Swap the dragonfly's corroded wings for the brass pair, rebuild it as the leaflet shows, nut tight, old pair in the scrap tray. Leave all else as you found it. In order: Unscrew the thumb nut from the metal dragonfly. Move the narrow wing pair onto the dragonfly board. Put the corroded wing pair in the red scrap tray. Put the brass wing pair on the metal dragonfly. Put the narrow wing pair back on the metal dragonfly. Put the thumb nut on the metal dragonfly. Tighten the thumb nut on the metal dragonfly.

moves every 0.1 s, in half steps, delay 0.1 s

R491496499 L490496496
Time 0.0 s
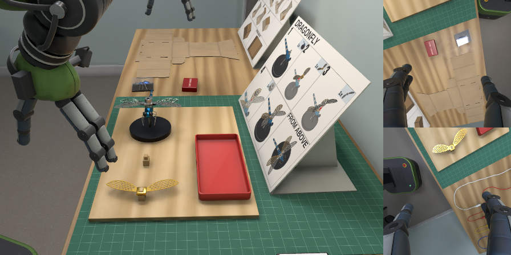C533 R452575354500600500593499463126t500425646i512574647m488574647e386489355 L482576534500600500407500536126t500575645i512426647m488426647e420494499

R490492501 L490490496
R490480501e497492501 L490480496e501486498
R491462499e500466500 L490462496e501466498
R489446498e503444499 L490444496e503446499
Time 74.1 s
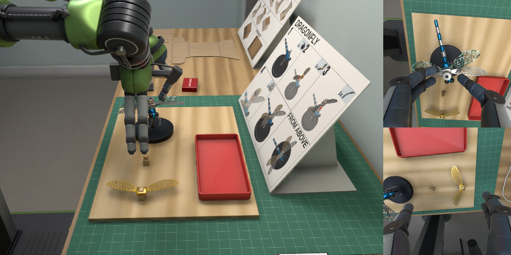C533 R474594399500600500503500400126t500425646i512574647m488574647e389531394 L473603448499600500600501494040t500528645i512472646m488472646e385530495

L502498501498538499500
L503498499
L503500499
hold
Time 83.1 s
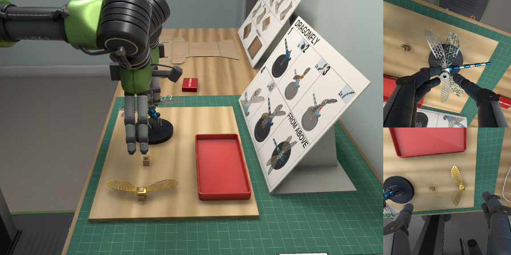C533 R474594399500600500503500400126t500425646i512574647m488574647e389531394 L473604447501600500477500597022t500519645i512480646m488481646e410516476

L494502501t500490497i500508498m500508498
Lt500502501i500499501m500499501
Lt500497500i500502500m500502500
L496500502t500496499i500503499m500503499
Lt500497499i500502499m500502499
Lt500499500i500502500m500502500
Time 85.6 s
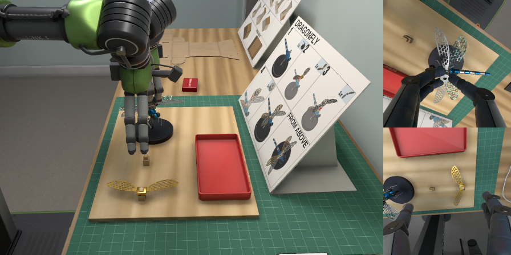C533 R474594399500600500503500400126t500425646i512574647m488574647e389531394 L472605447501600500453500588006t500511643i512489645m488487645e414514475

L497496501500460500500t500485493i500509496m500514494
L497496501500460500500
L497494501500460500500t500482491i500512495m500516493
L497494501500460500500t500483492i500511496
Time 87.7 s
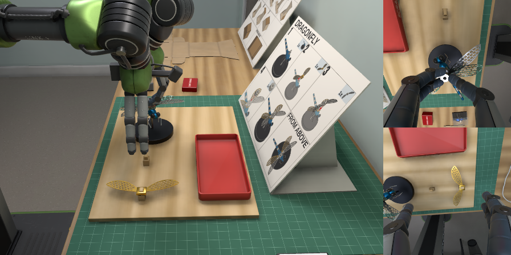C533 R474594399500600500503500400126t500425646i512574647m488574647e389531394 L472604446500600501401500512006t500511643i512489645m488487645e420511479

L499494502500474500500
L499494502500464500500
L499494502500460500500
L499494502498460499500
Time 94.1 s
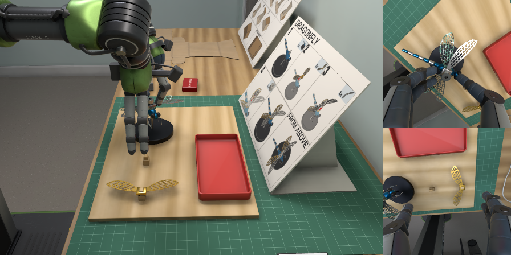C533 R474594399500600500503500400126t500425646i512574647m488574647e389531394 L473603446499600498575499433038t500528645i512473646m488473646e385530497

L494496501t500501500
L493494503501514498500
L493496503501536498500
L496496502499560497500
L499498502498574499500
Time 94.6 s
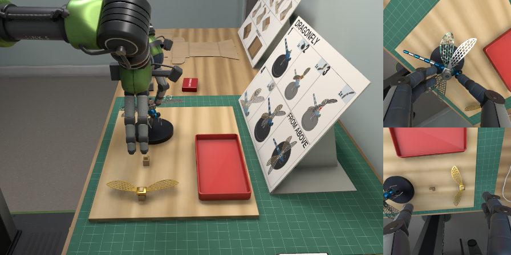C533 R474594399500600500503500400126t500425646i512574647m488574647e389531394 L473603447500600499570499428039t500529645i512473646m488473646e385530498

L500498500498582499500
L500498500498586499500
L498498499498590499500
L499498502498592499500
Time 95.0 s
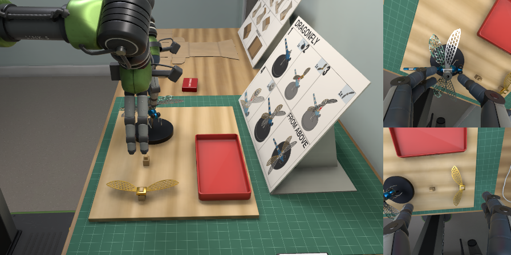C533 R474594399500600500503500400126t500425646i512574647m488574647e389531394 L473603447500600499532499405039t500529645i512473646m488473646e390529497

L499498502498594499500
L499496502500598500500
L497496501500602500500
L498496499500604500500
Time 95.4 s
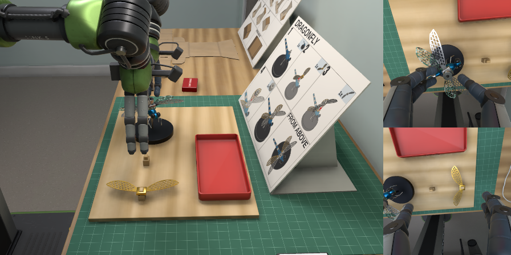C533 R474594399500600500503500400126t500425646i512574647m488574647e389531394 L473603447500600498478498403039t500529645i512473646m488473646e398526495

L498498499498606499500
L498498499498606499500
L497498501498608499500
L497498501501610498500
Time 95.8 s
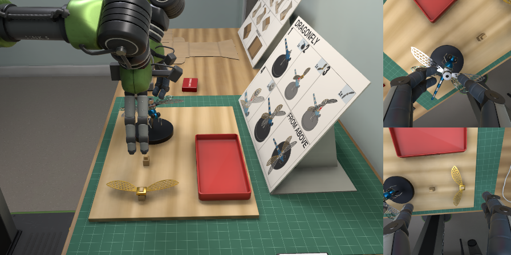C533 R474594399500600500503500400126t500425646i512574647m488574647e389531394 L473603447500600498426499433039t500529645i512473646m488473646e409521490

L497498501501612498500
L497498501501614498500
L497496501500614500500
L497496501500614500500
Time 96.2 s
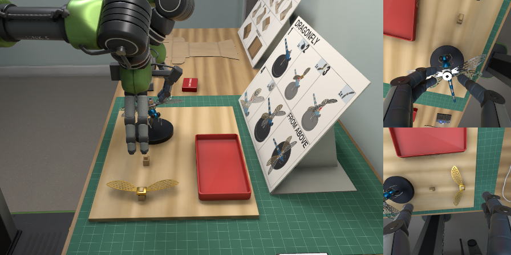C533 R474594399500600500503500400126t500425646i512574647m488574647e389531394 L473603446500600498400500492039t500529645i512473646m488473646e418514483

L497496501501614498500
L497498501501614498500
L494498501501616498500
L496498502501616498500
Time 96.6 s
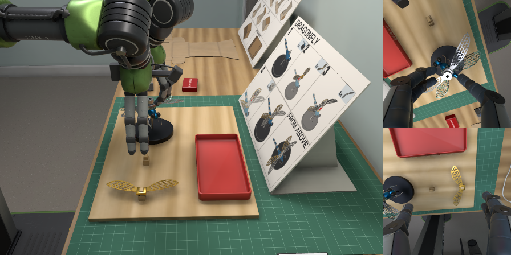C533 R474594399500600500503500400126t500425646i512574647m488574647e389531394 L474603446500600498417501555039t500529645i512473646m488473646e420510477

L496498502499614497500
L497498501499612497500
L496498502499612497500
L496498502501612498500
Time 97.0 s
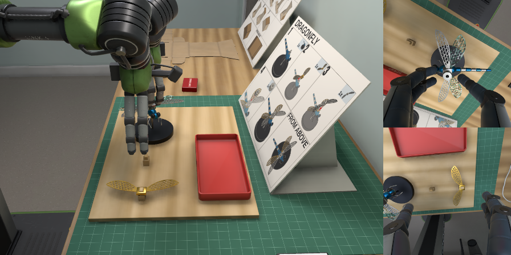C533 R474594399500600500503500400126t500425646i512574647m488574647e389531394 L473603446499600498469502595039t500529645i512473646m488473646e412515476

L496498502499610497500
L496498502499608497500
L496498502499606497500
L496498502499604497500
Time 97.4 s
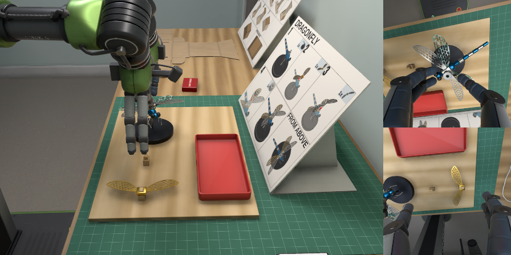C533 R474594399500600500503500400126t500425646i512574647m488574647e389531394 L473603446499600498532502595039t500529645i512473646m488473646e402522480

L497500501499602497500
L498500503499598497500
L498500503498596496500
L498498503498592496500
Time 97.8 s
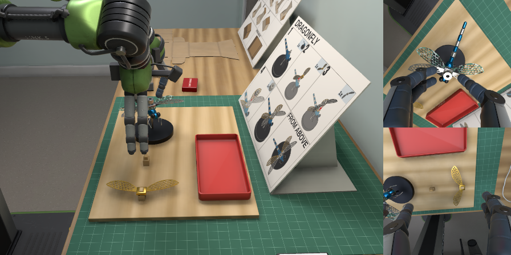C533 R474594399500600500503500400126t500425646i512574647m488574647e389531394 L473603446498600499580502560039t500529645i512473646m488473646e392527487

L497498501498590496500
L499498502499586497500
L499498502499582497500
L498498503499578497500
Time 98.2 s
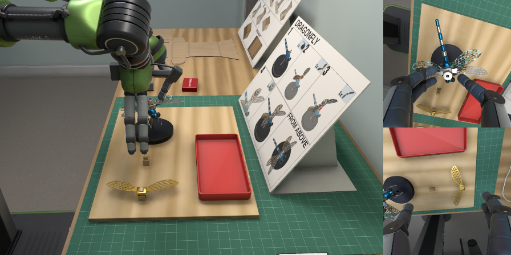C533 R474594399500600500503500400126t500425646i512574647m488574647e389531394 L473603446499600499599501511039t500529645i512473646m488473646e386530493

L501498503498562496500
L503500502498538499500
hold
L503498499500506500500
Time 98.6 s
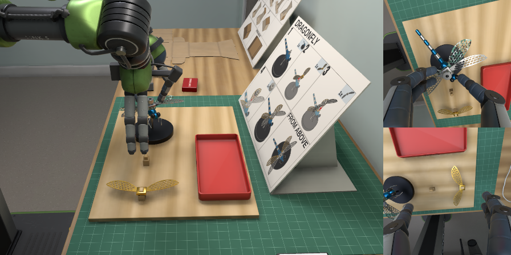C533 R474594399500600500503500400126t500425646i512574647m488574647e389531394 L473603447500600499596500473039t500529645i512473646m488473646e384530496

hold
hold
hold
hold
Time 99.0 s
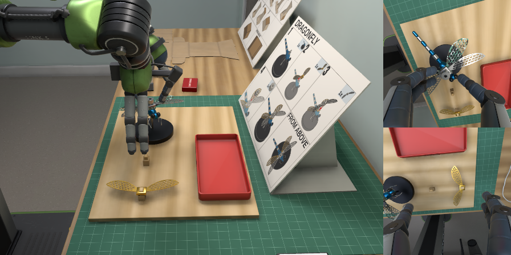C533 R474594399500600500503500400126t500425646i512574647m488574647e389531394 L474603446499600499596500471039t500529645i512473646m488473646e384530496

L496502502t500495500i500505500m500504500
L496506502
L497508501t500495500i500505500m500504500
L498508499t500495500i500505500m500504500
Lt500495500i500505500m500504500
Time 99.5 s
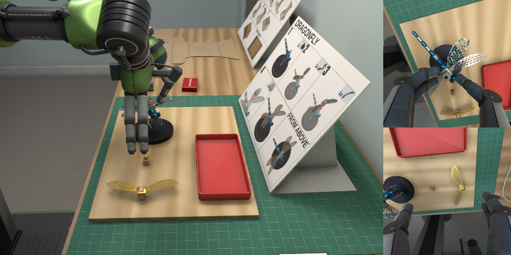C533 R474594399500600500503500400126t500425646i512574647m488574647e389531394 L473604446499600499596500471030t500524645i512477646m488477646e384530496

Lt500499500i500501500m500501500
Lt500493498i500505499m500505499
Lt500499500i500501500m500502500
Lt500495498i500504499m500504499
